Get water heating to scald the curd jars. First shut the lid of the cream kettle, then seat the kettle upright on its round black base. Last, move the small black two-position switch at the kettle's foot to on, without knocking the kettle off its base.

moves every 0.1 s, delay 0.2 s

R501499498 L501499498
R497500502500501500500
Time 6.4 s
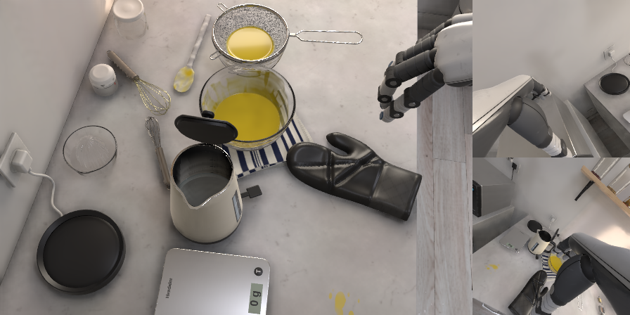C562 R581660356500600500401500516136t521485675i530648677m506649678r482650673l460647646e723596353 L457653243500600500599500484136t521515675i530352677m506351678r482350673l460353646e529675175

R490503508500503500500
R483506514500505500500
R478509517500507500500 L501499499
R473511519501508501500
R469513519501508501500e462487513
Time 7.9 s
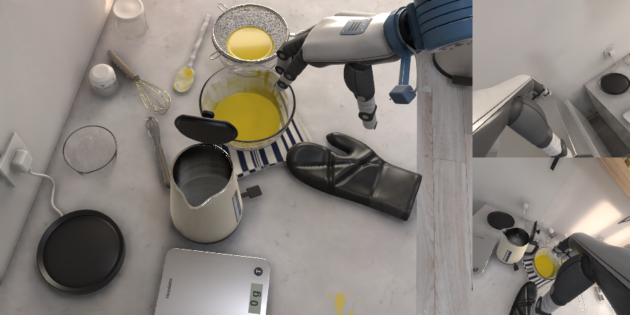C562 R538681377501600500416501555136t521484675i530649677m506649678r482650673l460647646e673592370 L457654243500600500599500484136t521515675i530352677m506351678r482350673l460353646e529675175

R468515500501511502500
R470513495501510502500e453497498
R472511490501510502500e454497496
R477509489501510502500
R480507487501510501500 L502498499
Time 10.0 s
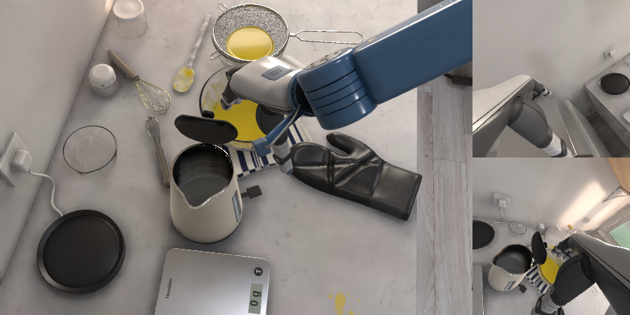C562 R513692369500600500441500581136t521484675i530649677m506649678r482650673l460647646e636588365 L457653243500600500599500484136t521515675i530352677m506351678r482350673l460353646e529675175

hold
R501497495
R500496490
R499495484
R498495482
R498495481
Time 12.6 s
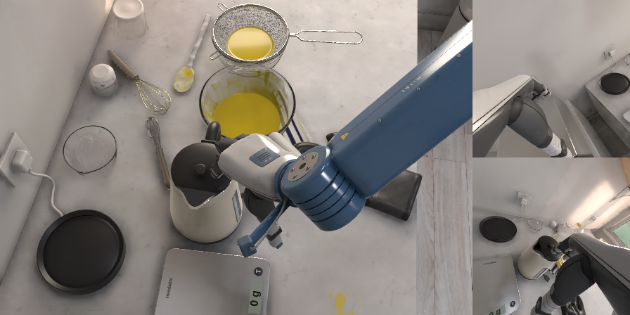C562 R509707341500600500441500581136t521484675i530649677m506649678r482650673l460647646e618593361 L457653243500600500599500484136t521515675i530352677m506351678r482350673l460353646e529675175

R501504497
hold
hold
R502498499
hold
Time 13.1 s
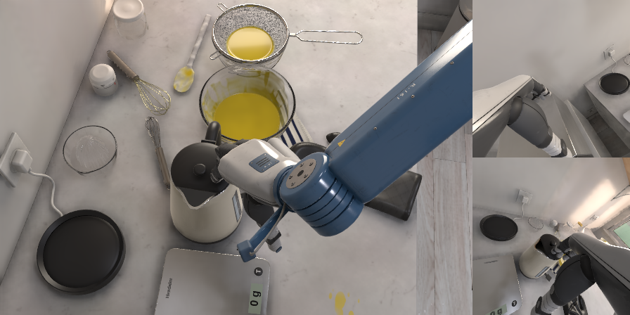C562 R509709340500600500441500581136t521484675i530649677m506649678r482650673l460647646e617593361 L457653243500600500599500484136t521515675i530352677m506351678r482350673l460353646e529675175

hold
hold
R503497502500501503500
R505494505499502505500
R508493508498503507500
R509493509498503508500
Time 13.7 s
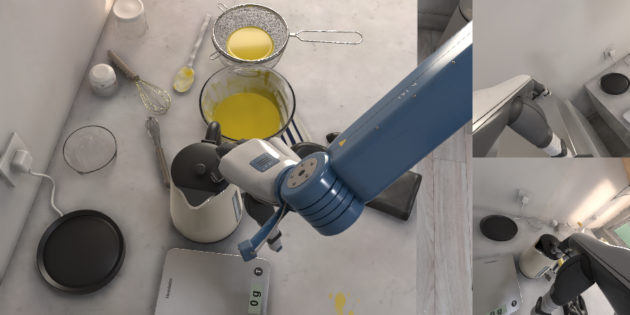C562 R509709341498600500442499582136t521484675i530649677m506649678r482650673l460647646e619594363 L457654243500600500599500484136t521515675i530352677m506351678r482350673l460353646e529675175

R510494509498503509500
R509494510498503510500
R510495511498503510500
R511495512498503511500
R512495513498503511500
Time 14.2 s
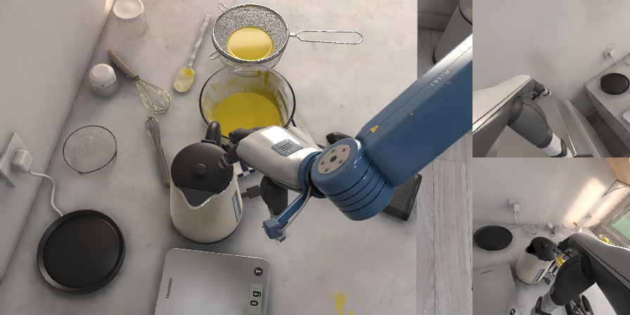C562 R512706346482598497447493584136t521484675i530649677m506649678r482650673l460647646e632600371 L457653243500600500599500484136t521515675i530352677m506351678r482350673l460353646e529675175

R512496514498504511500
R511498514498504512500
R512500513498504512500
R512502513498504513500
R512503513498504513500
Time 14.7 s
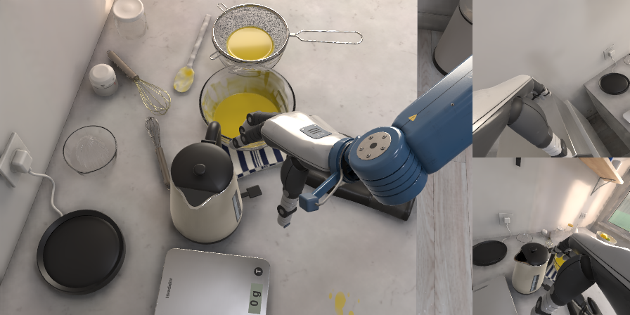C562 R517704354461592495455486588136t521484675i530649677m506649678r482650673l460647646e649615381 L457653243500600500599500484136t521515675i530352677m506351678r482350673l460353646e529675175

R512505512498504514500
R512506511498504514500
R512508510497504514500
R511508510497504514500
R511510509497505514500
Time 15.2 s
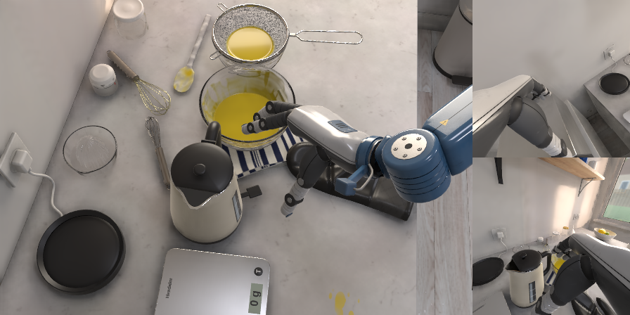C562 R520706359443582494463480591136t521484675i530649677m506649678r482650673l460647646e666643388 L457653243500600500599500484136t521515675i530352677m506351678r482350673l460353646e529675175

R510511508498505515500
R510512506497505515500
R509512505497505515500e517540491
R508513503497505514500e514534491
R506514501497505514500e510538489
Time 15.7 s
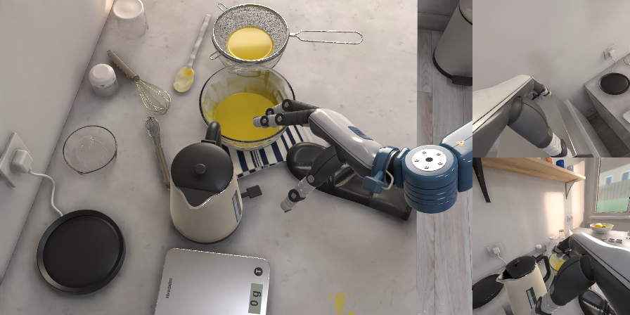C562 R524711364423564496477478595136t521484675i530649677m506649678r482650673l460647646e680675385 L457653243500600500599500484136t521515675i530352677m506351678r482350673l460353646e529675175

R505515499497505514500e509547485
R504515497496505514500e508551482
R503514495496505514500e506554478
R502514493496505514500e505556475
R501514492496504514500e503555472
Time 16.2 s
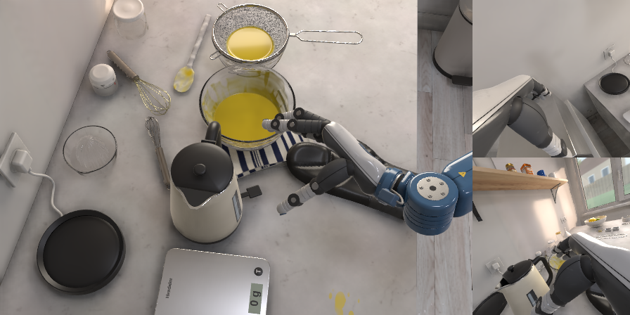C562 R525716364411546499489479597136t521484675i530649677m506649678r482650673l460647646e686697377 L457653243500600500599500484136t521515675i530352677m506351678r482350673l460353646e529675175

R500513491496504514500
R500513491496504513500e502560461
R499512489496504512500e501564453
R499511488496503511500e501563447
R499510488496503511500e499559444
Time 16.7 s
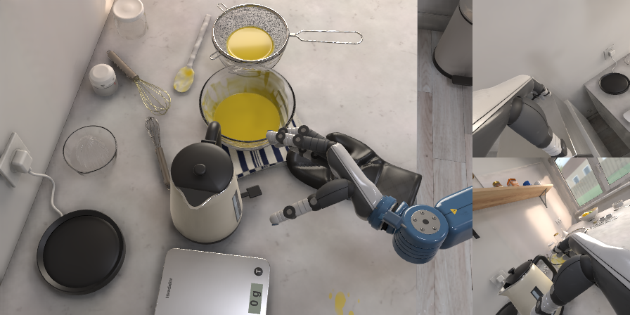C562 R524722361403525504500484599136t521484675i530649677m506649678r482650673l460647646e688724360 L457653243500600500599500484136t521515675i530352677m506351678r482350673l460353646e529675175

R499509490496503510500e497550447
R499509491497503509500e495539455
R500505495e495523472
R501502497499501502500e496510488
hold
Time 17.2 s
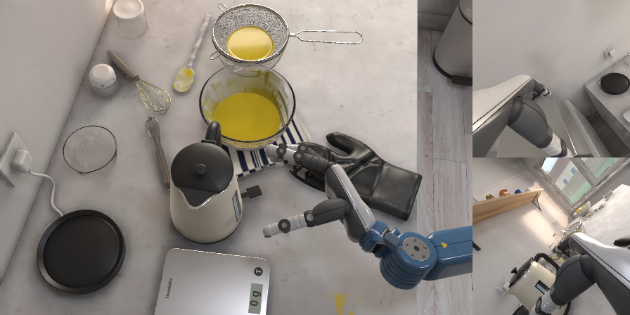C562 R522727356401509508507491599136t521484675i530649677m506649678r482650673l460647646e688746338 L457653243500600500599500484136t521515675i530352677m506351678r482350673l460353646e529675175

hold
hold
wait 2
Rt500495498i500507497m500503498r500501500
Rt500483492i500516491m500513492r500507496l500503498
Rt499473484i500531478m500520485r500515490l498513491
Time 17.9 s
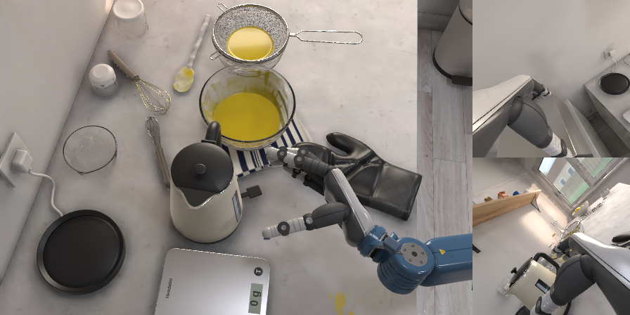C562 R522727356401509508507491599136t521484675i530649677m506649678r482650673l460647646e688746337 L457653243500600500599500484136t521515675i530352677m506351678r482350673l460353646e529675175

Rt502471480i500527477m500531477r500527481l497524480
Rt499479482i500520480m500519482r500529475l496527476
Rt500488489m500509490r500522480l498518482
Rt495496495i500504495m500506493r500510489
Rt500499497m500506495r500503496l499506493
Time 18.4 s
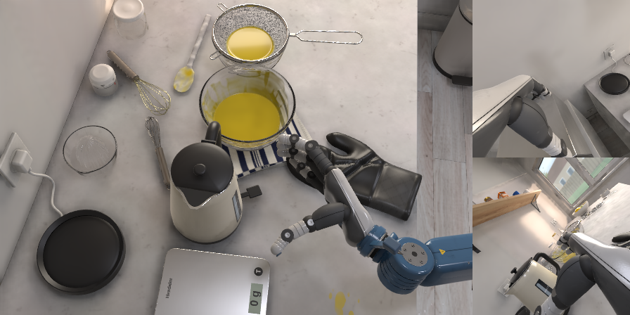C562 R522727356401509508507491599136t522450653i530682651m506680654r482680650l457671626e688746337 L457653243500600500599500484136t521515675i530352677m506351678r482350673l460353646e529675175

Rt501502500i500498503m500500502r500496503l501497503
R500498498t502506503i500494507m500493508r500493507l502493508e496505494
R499499498t501509506i500490509m500489511r500490511l503490511e494509488
R497500497t500509510i500489510m500488510r500489511l502492508e492513485
R496500496500501501500t500511510i500489510m500489510r500489510l501492507e490513485
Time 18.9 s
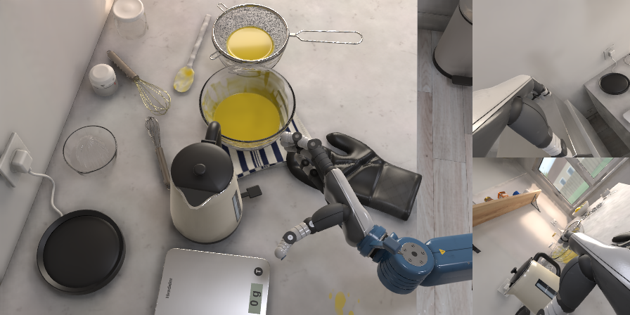C562 R522727356401509508507491599136t521451652i530681653m506679655r482681648l459669628e688748335 L457653243500600500599500484136t521515675i530352677m506351678r482350673l460353646e529675175

R494499496t500511509i500489510m500489510r500489509l500494505e488510488
R493499496500501500500t500511507i500488510m500489509r500489509l500494505e487507493
R491500497i500489508m500495504r500490508l500496503e485506496
R490500497500501500500i500494504m500495503r500495504l500497503e483506497
R488500499t500502501i500496502r500497502e482505498
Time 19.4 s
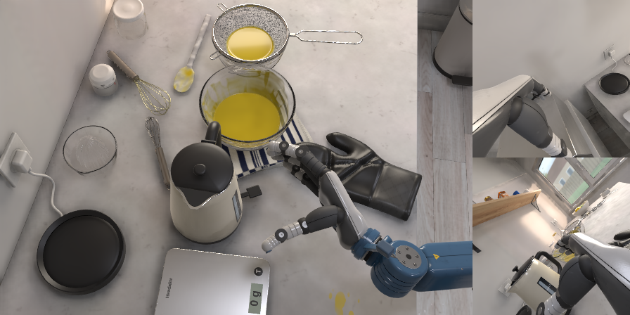C562 R518728355401509509508492599136t522469667i530661670m506661671r482662665l460658639e684752330 L457654243500600500599500484136t521515675i530352677m506351678r482350673l460353646e529675175

R487500500500501500500t500503502e481505498
R485501501500501500500t500503502i500498501m500498501e479505498
R484501501t500505501i500494502m500497501r500499500e479504498
R484500502501501500500t500499499i500501500m500499500e478503499
R485500502t500501501i500502500m500501500e479503499
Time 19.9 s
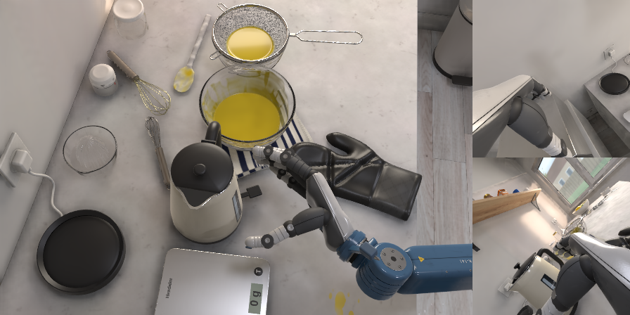C562 R512729355401509510510492599136t521473669i530657672m506658673r482659667l461654641e675754328 L457653243500600500599500484136t521515675i530352677m506351678r482350673l460353646e529675175

R485500503500501500500e479503499
R485500503e479502499
R486500504500501500500e480501500
R487500504
R489499504500501500500
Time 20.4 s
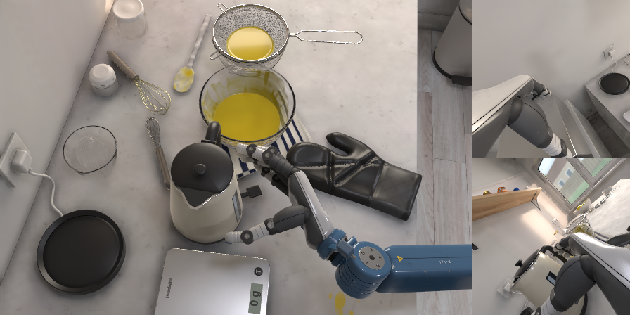C562 R503730357401508512511491599136t521475670i530658672m506658673r482659667l461654641e667756328 L457653243500600500599500484136t521515675i530352677m506351678r482350673l460353646e529675175

R491498504
R493499502
R495499501
hold
hold
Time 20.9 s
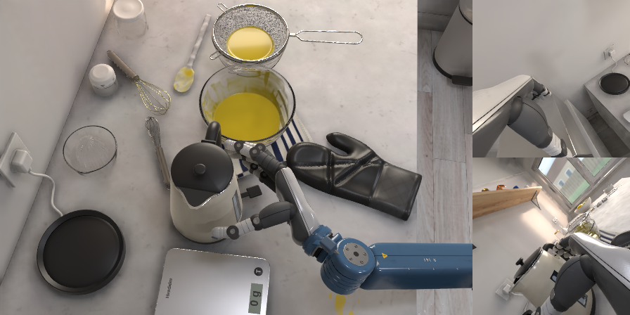C562 R498730359401508513512491599136t521475670i530658672m506658673r482659667l461654641e662756327 L457653243500600500599500484136t521515675i530352677m506351678r482350673l460353646e529675175

R501498499
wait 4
R501499499
hold
hold
R501499499 L502498499
Re497496500 L501495499e500495501
Re498491499 L501490498e500490501
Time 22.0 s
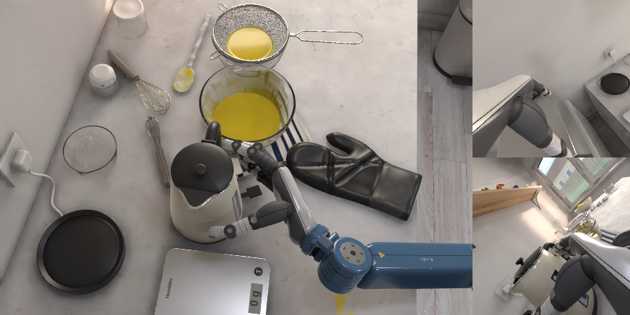C562 R497730360401508513512491599136t521475670i530658672m506658673r482659667l461654641e661756327 L457653243500600500599500484136t521515675i530352677m506351678r482350673l460353646e529675175

Re499487496 L501484498e500485501
Re499486493 L502482498e500483501
Re499485493 L502480498e500481501
Re499484493 L501480498e500480501
Re498484493 L501480498e500480501
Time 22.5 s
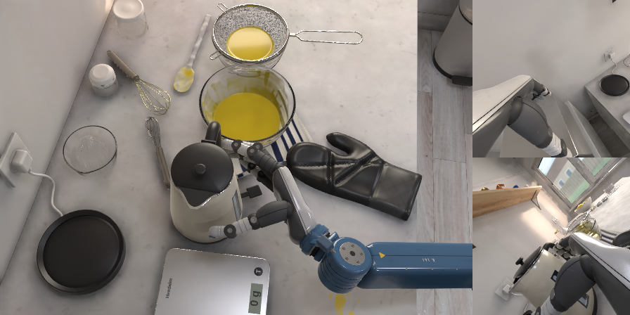C562 R497730360401508513512491599136t521475670i530658672m506658673r482659667l461654641e663750325 L457646243500600500599500484136t521515675i530352677m506351678r482350673l460353646e529668175

Re498486494 L501482499e500482501
Re497489495 L502485499e500486501
R501498498 L501490498
Re496496498 L501494498e500495501
R501498499
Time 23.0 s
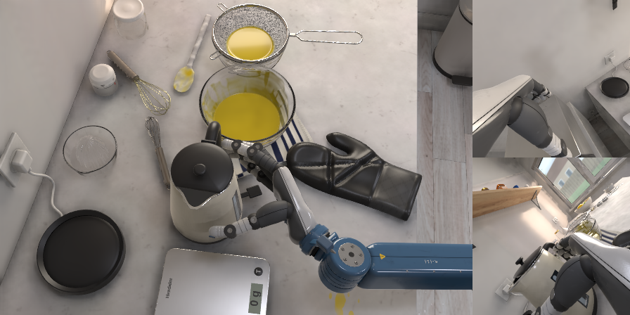C562 R497730360401508513512491599136t521475670i530658672m506658673r482659667l461654641e663744323 L457639243500600500599500484136t521515675i530352677m506351678r482350673l460353646e529660175

hold
hold
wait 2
R499498499e493502495
R496498499e490505489
R493498500e486507486
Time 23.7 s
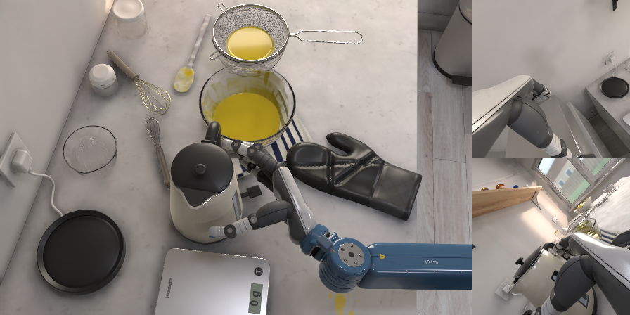C562 R497730360401508513512491599136t521475670i530658672m506658673r482659667l461654641e663744322 L457639243500600500599500484136t521515675i530352677m506351678r482350673l460353646e529660175

R491498501e484506487
R488498501
R487497501
R487498501
R489498501
